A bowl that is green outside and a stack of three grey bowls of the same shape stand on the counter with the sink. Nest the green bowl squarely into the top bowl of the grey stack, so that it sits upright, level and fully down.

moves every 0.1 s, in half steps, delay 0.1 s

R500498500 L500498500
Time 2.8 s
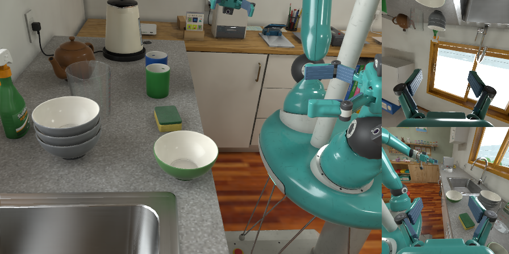C533 R534553490495509401401488504096e603522536 L548554365405520523478511403096e628518414

L496500507499504497500
L489506519499512493493
L482514533497522485500
L474526547493532476486
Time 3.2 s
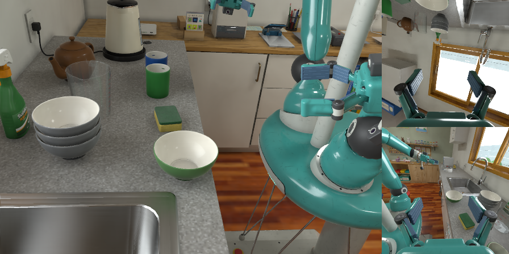C533 R534553490495509401401488504096e603522536 L547555367407523529473511404092e630518413

L471536557488540471500
L472544560483546468488
L474546556479546468500
L478546549475546470486
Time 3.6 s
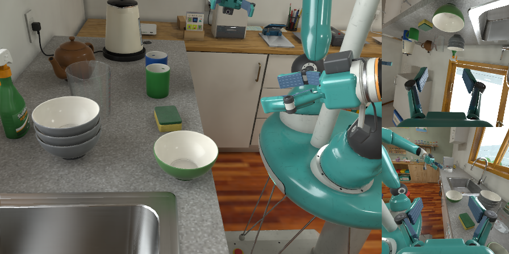C533 R534553490495509401401488504096e603522536 L540564379427546551448511415072e634520400

L482544542469546474500
L484542537465544476487
L488538530462542482500
L491534525459542487489
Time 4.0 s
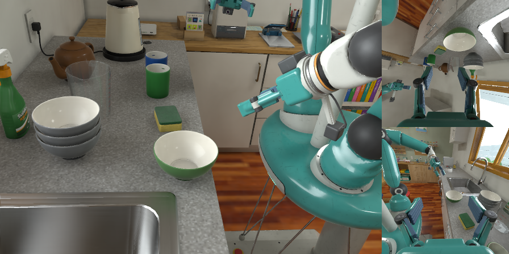C533 R533553490495509401401488504096e603522536 L536574388457570556424506435053e627521386

L491530520456542492500
L490528518455540496493
L491530516454538500500
L490530515456538506500
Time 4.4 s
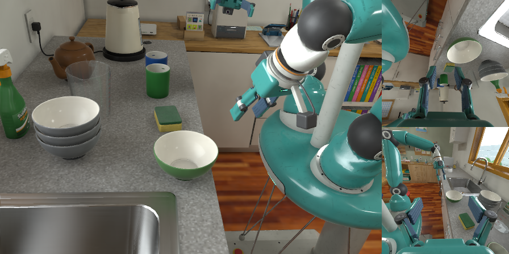C533 R533553490495509401401488504096e603522536 L534582393477590537407491464041e618522380

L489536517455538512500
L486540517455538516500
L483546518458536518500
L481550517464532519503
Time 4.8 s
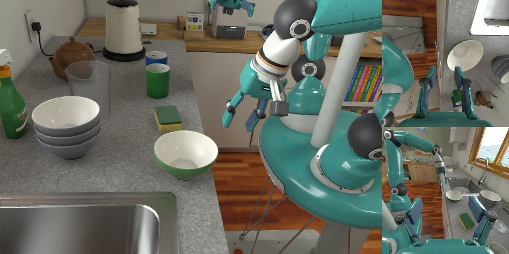C533 R534553490495509401401488504096e603522536 L531590396476596516403477493041e616522380

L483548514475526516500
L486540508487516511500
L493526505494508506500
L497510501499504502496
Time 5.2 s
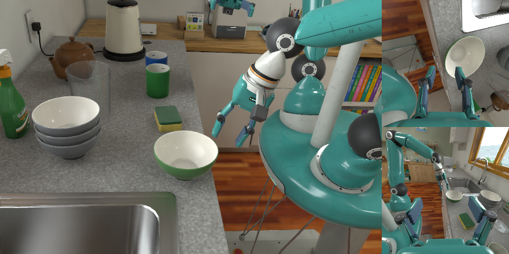C533 R533553490495509401401488504096e603522536 L528600399468595505406468513044e613522380

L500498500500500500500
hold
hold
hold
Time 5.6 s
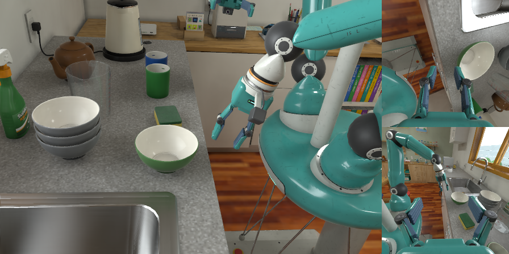C533 R533553490495509401401488504096e603522536 L527601399468595505406468514040e612522380

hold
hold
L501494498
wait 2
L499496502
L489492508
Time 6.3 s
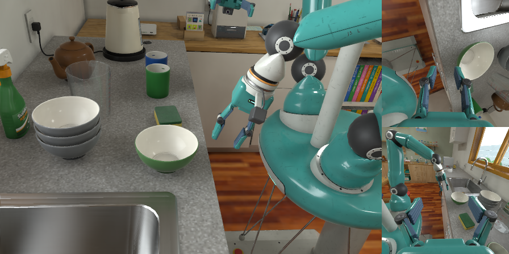C533 R533553490495509401401488504096e603522536 L527600399468595505406468514040e612522380

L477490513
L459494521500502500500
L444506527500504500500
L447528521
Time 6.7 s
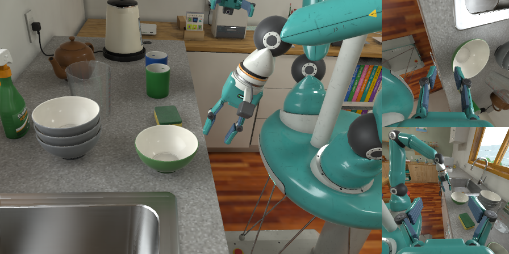C533 R534553490495509401401488504096e603522536 L521600402468595505406468514040e607522381

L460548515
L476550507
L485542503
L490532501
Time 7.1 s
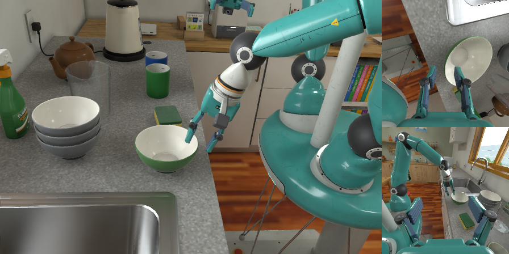C533 R533553490495509401401488504096e603522536 L513609405469595505406468515040e595523383

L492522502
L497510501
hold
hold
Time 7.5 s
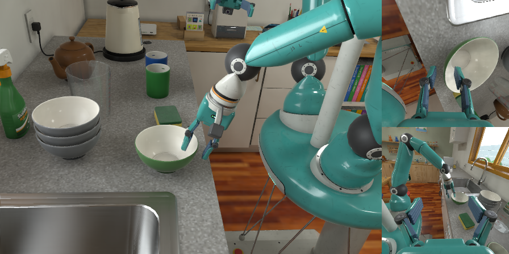C533 R533553490495509401401488504096e603522536 L512614405468595505407468515040e591524383

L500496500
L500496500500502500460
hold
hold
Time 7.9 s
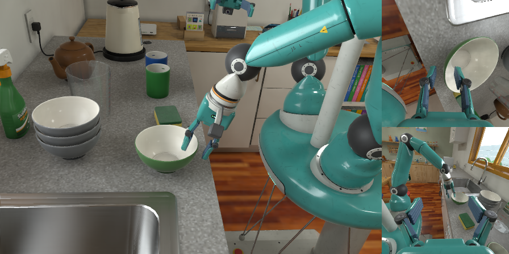C533 R533553490495509401401488504096e603522536 L511614405468595506407468516040e591524383

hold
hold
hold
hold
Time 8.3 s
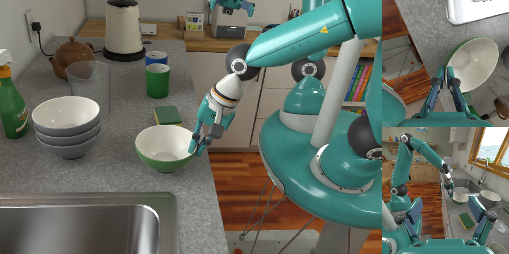C533 R533553490495509401401488504096e603522536 L512614405468595506407468516004e591524383

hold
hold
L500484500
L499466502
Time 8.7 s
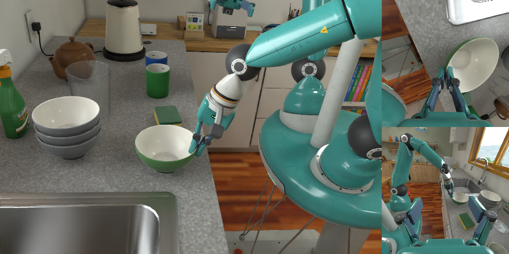C533 R533553490495509401401488504096e603522536 L512614405468595506407468516003e591524383

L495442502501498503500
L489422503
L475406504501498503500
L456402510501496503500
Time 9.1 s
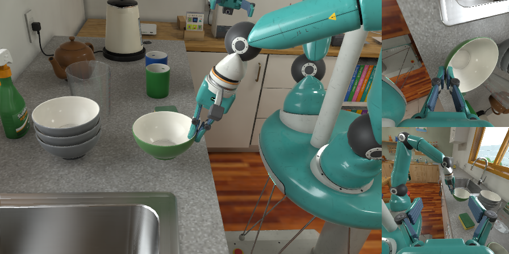C533 R534553490495509401401488504096e603522536 L510601405469595505406468515003e594523384

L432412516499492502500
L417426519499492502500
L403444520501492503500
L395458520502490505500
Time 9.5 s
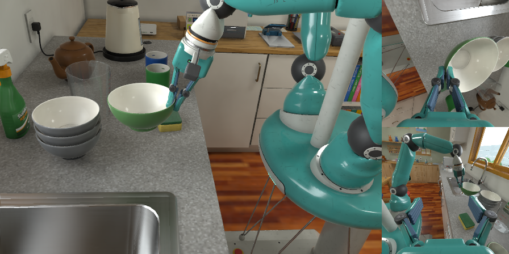C533 R533553490495509401401488504096e603522536 L495585408469595503405469511003e585525388

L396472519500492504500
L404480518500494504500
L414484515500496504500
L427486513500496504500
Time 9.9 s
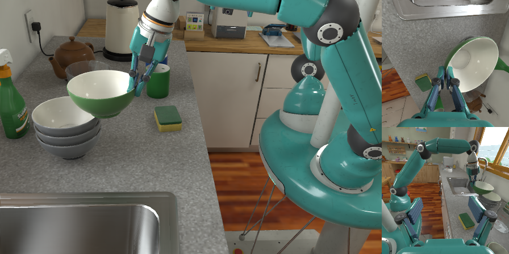C533 R533553490495509401401488504096e603522536 L474581412469595502405469505003e564534397

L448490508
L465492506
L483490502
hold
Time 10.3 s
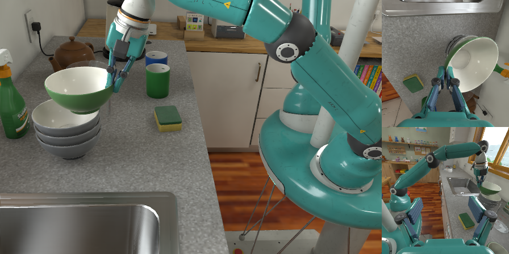C533 R533553490495509401401488504096e603522536 L463580414469595501405469504003e550547405

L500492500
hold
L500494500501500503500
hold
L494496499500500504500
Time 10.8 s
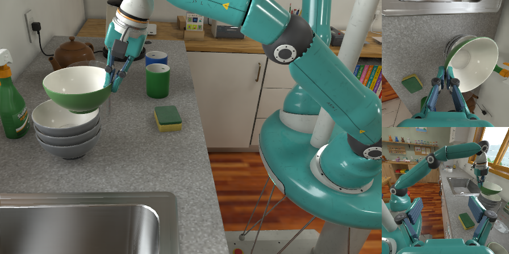C533 R533553490495509401401488504096e603522536 L463580414468595502405468504003e550547405

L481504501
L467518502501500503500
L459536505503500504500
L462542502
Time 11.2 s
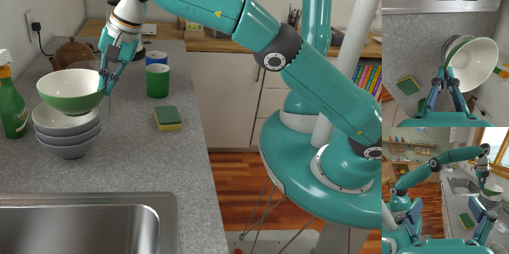C533 R533553490495509401401488504096e603522536 L458584414467594502406467504003e546551406

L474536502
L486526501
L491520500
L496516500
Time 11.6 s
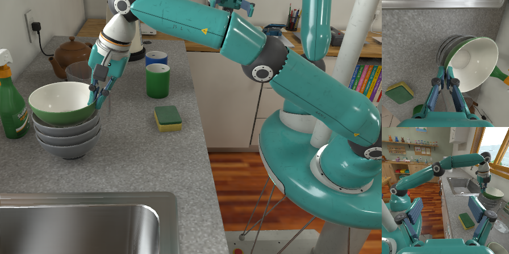C533 R533553490495509401401488504096e603522536 L453593414466594502406466504003e541558407

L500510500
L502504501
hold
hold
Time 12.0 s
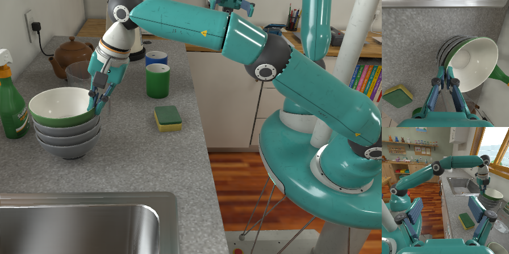C533 R533553490495509401401488504096e603522536 L453595414466594502406466504003e542557406

hold
L500498500500500500528
hold
hold
L500496500
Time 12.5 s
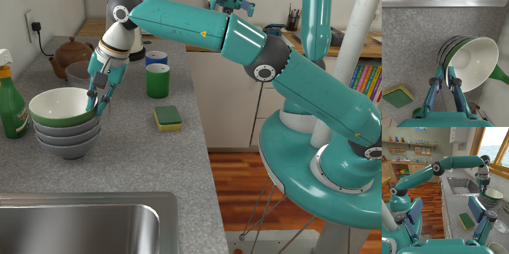C533 R533553490495509401401488504096e603522536 L453596414466594502406466504022e542557406

hold
hold
L504488500
L510476499
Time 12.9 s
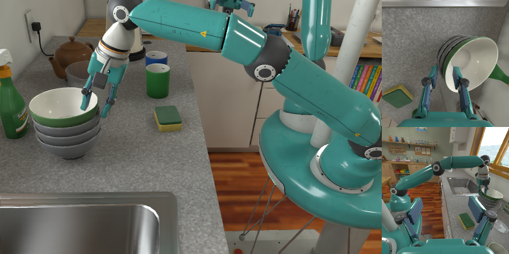C533 R533553490495509401401488504096e603522536 L453596415466594502406466504034e542557406

L522458498
L537444500
L554434497501500498526
L567432498499500497500
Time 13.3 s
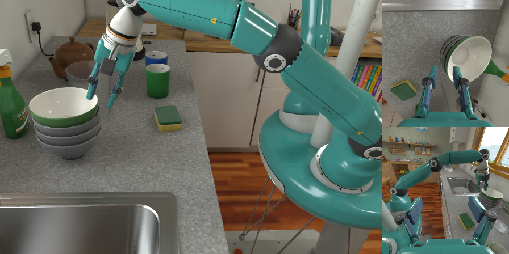C533 R533553490495509401401488504096e603522536 L458587414466594502406466504034e546552405

L574438497500500496500
L573450496500500496500
L561464497500500496500
L544476499
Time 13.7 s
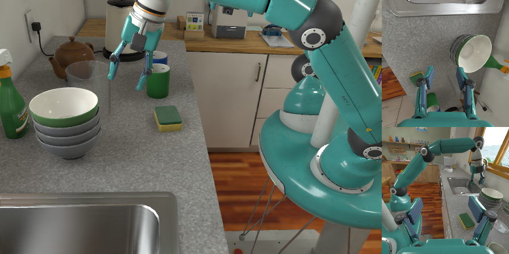C533 R534553490495509401401488504096e602522536 L474575414468595502405468504060e562536400

L527484501
L512492500
L503496499
hold
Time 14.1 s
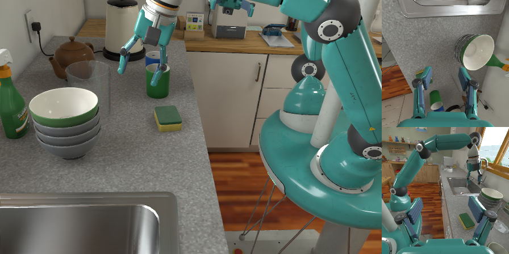C533 R533553490495509401401488504096e602522536 L478573414469595502405469504060e565533399

hold
hold
hold
hold
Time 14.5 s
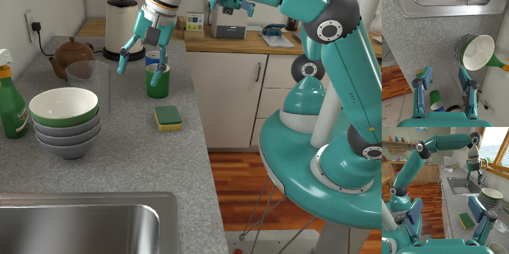C533 R533553490495509401401488504096e603522536 L478573414469595502405469504060e564534399

hold
hold
hold
hold
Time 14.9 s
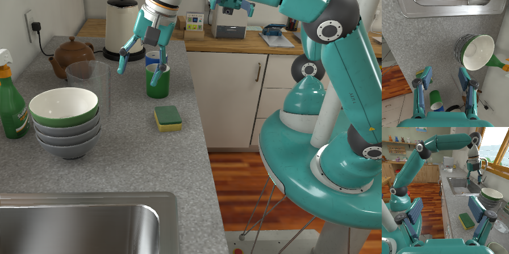C533 R533553490495509401401488504096e603522536 L477573414469595502405469504060e564534399

done
